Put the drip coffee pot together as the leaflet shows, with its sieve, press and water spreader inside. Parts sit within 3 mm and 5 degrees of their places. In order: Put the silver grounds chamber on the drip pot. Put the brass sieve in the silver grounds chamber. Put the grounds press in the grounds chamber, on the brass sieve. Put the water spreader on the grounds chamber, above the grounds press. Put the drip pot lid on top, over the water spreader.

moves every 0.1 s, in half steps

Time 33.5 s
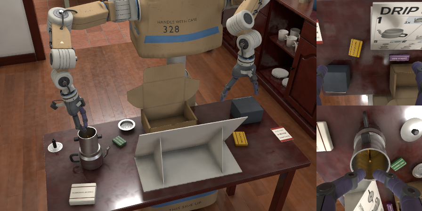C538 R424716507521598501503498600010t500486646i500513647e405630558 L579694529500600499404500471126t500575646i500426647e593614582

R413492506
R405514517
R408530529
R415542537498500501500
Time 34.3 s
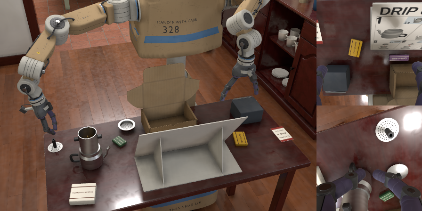C538 R389732519522598501502499600010t500486646i500513647e399641564 L579693529500600499404500471126t500575646i500426647e593613582

R460564556e483534525
R473554545e489528518
R482546535e496524512
R492536526496500501500e497522509
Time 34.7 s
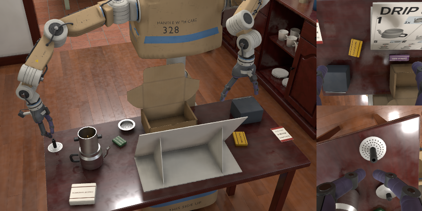C538 R382745528522598501502499600010t500486646i500513647e396647568 L579694529500600499404500471126t500575646i500426647e593614582

R499522515e499516504
R501508508e501506497
hold
hold
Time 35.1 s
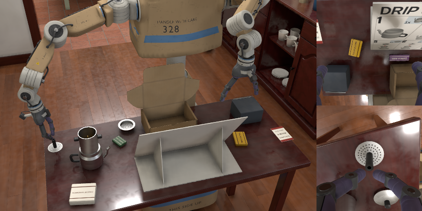C538 R382749530521598499502500600010t500486646i500513647e396648570 L579694529500600500404500471126t500575646i500426647e593614582

hold
R501498504t500489500i500511500
R501502504
R503504503i500510500
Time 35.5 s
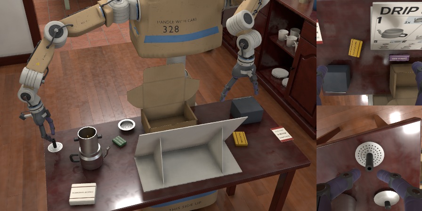C538 R381750530522598499502500600028t500477646i500521647e396648570 L579694529500600499404500471126t500575646i500426647e593614582

R505506503
R505506503
R505506503
R504504501
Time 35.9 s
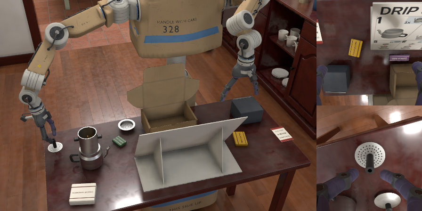C538 R382752530522598499502500600032t500475646i500524647e396650569 L579694529500600499404500471126t500575646i500426647e593614582

R503504503
R503506503
R505506503
R505506503
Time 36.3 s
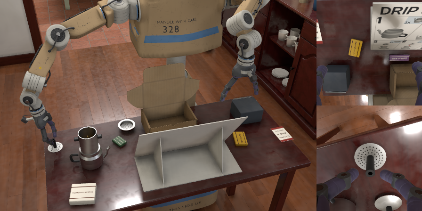C538 R382754529521598499502500600033t500475646i500524647e397651568 L579694529500600499404500471126t500575646i500426647e593614582

R505504503
R505502503
hold
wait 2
R501496504t500506500i500494500
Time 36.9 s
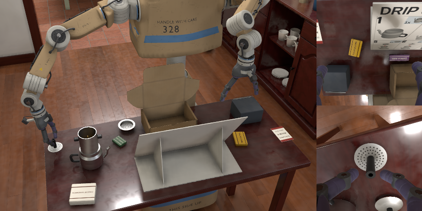C538 R383755529521598499502500600033t500475646i500524647e397652568 L579694529500600499404500471126t500575646i500426647e593614582

R500498506
Rt500506500
R501496504t500506500i500494500
Rt500506500i500494500
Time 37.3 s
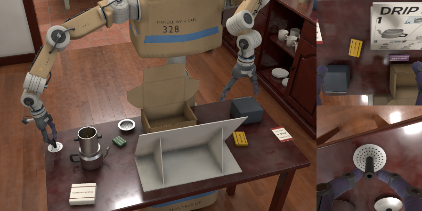C538 R382755530521598499502500600020t500482646i500518647e397652568 L579694529500600499404500471126t500575646i500426647e593614582

Rt500506500i500494500
Rt500506500i500494500
Rt500501499i500498499
Rt500504498i500493497
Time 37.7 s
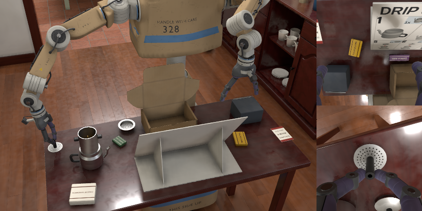C538 R382755530521598499502500600011t500487647i500515648e397652568 L579694529500600499404500471126t500575646i500426647e593614582

Rt500506497i500490496
Ri500491496
hold
R503492503
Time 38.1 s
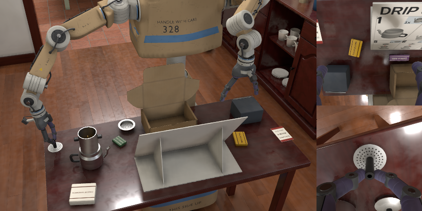C538 R382755530521598499502500600010t500487646i500513646e397652568 L579694529500600499404500471126t500575646i500426647e593614582

R503478503i500492497
R503462503
R504444499
R508430493
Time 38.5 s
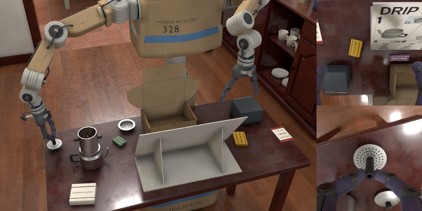C538 R383749529521598499502501600010t500487646i500513646e395648570 L579694529500600500404500471126t500575646i500426647e593614582

R517416475502498499500
R526406459502494499500
R538404451502490499500
R549404450502486499500
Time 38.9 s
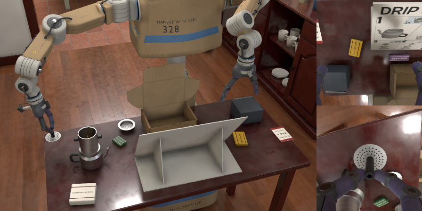C538 R387731521521598500499501600010t500487646i500513646e397641567 L579694529500600500404500471126t500575646i500426647e593614582

R558410453500482500500
R568412456500480500500
R578418461502480499500
R586428467502480499500e544454462
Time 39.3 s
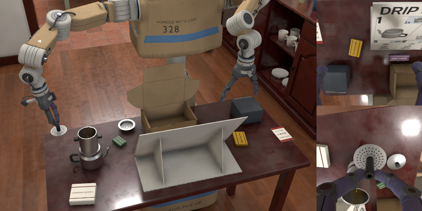C538 R400713511521598503485501599010t500487646i500513646e405632558 L579694529500600500404500471126t500575646i500426647e593614582

R592444478500480500500e534460476
R593460488500482500500e528468482
R587482496500486500500
R575500504502490499500
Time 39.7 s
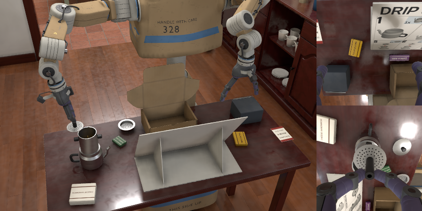C538 R419705507520598505472500596010t500487646i500513646e409625556 L579694529500600500404500471126t500575646i500426647e593614582

R555514507501492497500
R536520507499494498500
R519514506
hold
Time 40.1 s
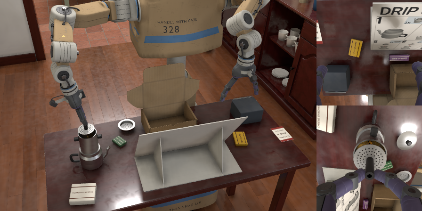C538 R427709507520598507468500595010t500487646i500513646e409627555 L579694529500600500404500471126t500575646i500426647e593614582

hold
R502496506
hold
hold
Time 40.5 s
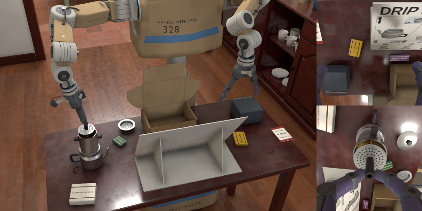C538 R427709507520598507468500595010t500487646i500513646e409627555 L579694529500600499404500471126t500575646i500426647e593614582

R504504505498500501500
R504512507
R504512507498500501500
R504510505
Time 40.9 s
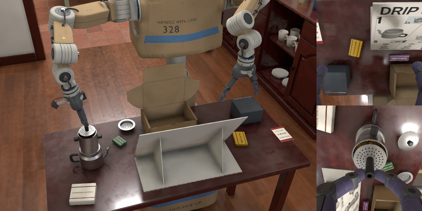C538 R428711508520598506468501595010t500487646i500513646e408628556 L579694529500600499404500471126t500575646i500426647e593614582

R502510506498500501500
R502510506
R501512504
R501516504
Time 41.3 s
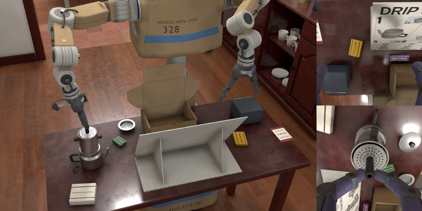C538 R428714508520598505468501595010t500487646i500513646e407630556 L579694529500600499404500471126t500575646i500426647e593614582

R503520503
R503526503
R501530504
R501530502
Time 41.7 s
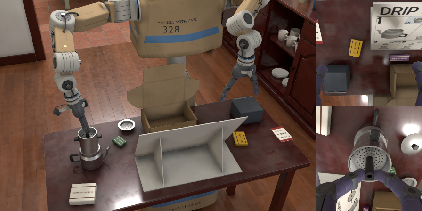C538 R428720508520598505468501595010t500487646i500513646e408632555 L579694529500600499404500471126t500575646i500426647e593614582

R501526502
R501520504
hold
hold
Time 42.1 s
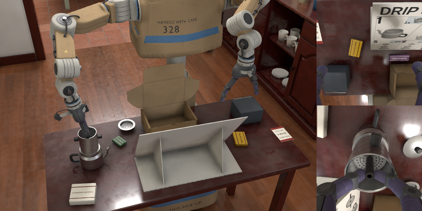C538 R428725508520598505468501595010t500487646i500513646e408635555 L579694529500600499404500471126t500575646i500426647e593614582

R501496504
hold
Rt500505498i500494498
Rt500502499i500498499
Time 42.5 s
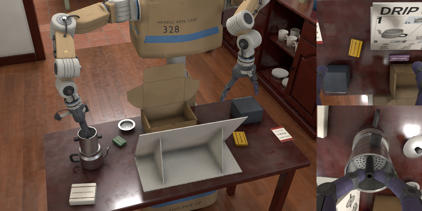C538 R428725508520598505468502595010t500487646i500513646e408635555 L579694529500600499404500471126t500575646i500426647e593614582

Rt500499500i500501500
Rt500496500i500503500
Rt500496500i500504500
Rt500497500
